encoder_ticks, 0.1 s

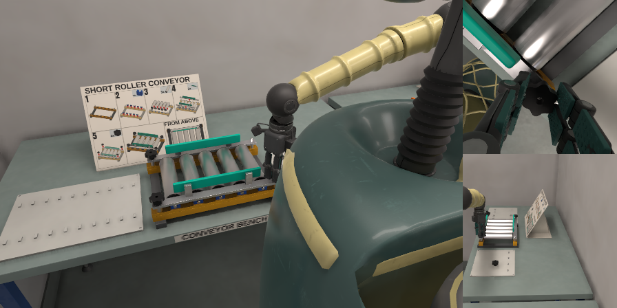R joints 114 38 65 134 -83 -71 -118, 499 -62 97, 0 0 -100, 47 -88 0, 36. Torso joints 604. Base. Camera -157 282 659, 79 -24 -56, -31 -95 -2
3343,2483,2792,3575,1108,1245,710,36,604,0,0,2048

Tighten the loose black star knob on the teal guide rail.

3354,2480,2781,3575,1112,1254,1001,26,604,0,0,2048
